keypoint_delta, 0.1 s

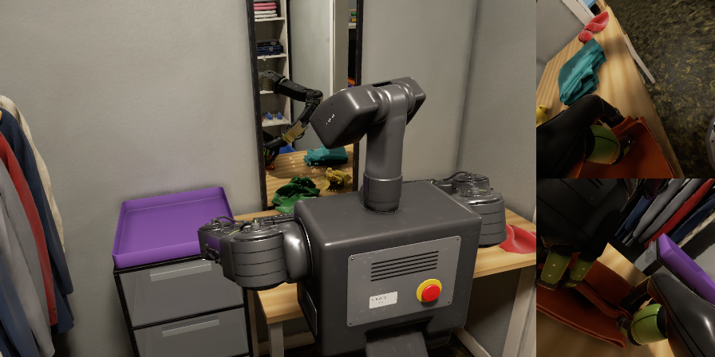R 161 740 1107, -23 97 -8, -91 -25 -33, 3, tips 16 41 123, 21 58 125, 4 58 125, -12 53 122, -27 55 109. L 212 743 975, -7 100 -3, -92 -8 -38, 0, tips 17 -45 122, 19 -62 126, 4 -59 126, -13 -52 122, -28 -54 110. Base. Camera 1580, -2 40 92, 100 6 0

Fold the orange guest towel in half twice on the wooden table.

R502503501497500499505502502t500511496i499491497m500495498r500501500l500500500 L502503500504501503496500500t503475487i501523491m501511495r500500500l500499500 B500500500
